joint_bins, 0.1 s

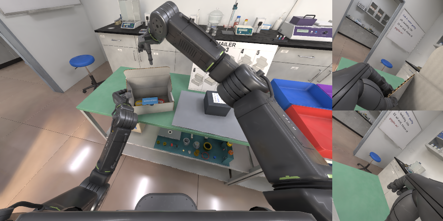R joints 93 4 -63 62 61 -66 21, 655 95 1061, 21 15 -97, 78 57 25, 81, tips 12 -10 103, 18 87 105, 3 89 105, -11 90 102, -24 88 85. L joints 14 12 -21 125 -37 -71 120, 570 194 927, 94 -26 -22, -28 -96 -5, 3, tips 13 -28 104, 18 -41 105, 3 -45 105, -11 -40 101, -23 -48 91. Torso joints 604. Base. Head 0 48. Camera 132 1 1272, 67 0 -75, 0 -100 0

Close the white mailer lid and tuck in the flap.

128 126 128 128 126 128 131 255 128 128 128 128 128 128 128 128 128 128 128 128 128 128 128 128 128 128 128 128 128 128 0 128 128 128 128 128 128 128 128 128 128 128 128 128 128 128 128 128 128 128 128 128
